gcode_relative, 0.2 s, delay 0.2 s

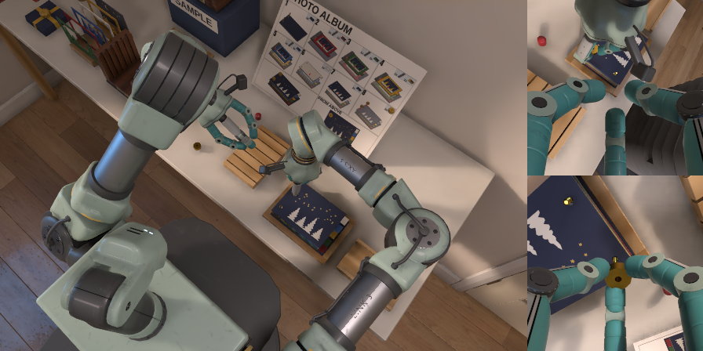R 466 24 883, 0 0 -100, 90 44 0, 15, tips 0 -14 146, 15 9 146, -13 8 146. L 408 140 1035, 17 -73 -67, -38 -67 63, 19, tips 0 18 147, 15 -9 147, -15 -9 147. Base. Camera 84 -161 1802, 33 26 -91, 65 -76 2

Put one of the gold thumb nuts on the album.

T1 G91 G1 X-0.3 Y-0.1 Z-1.4 A0.0 B0.0 C0.0 S0.2
T1 M100 (thumb) 1.0 -1.1 0.6
T1 M100 (index) -1.1 0.9 -0.1
T2 G91 G1 X0.0 Y0.0 Z0.0 A0.0 B0.0 C0.0 S19.7
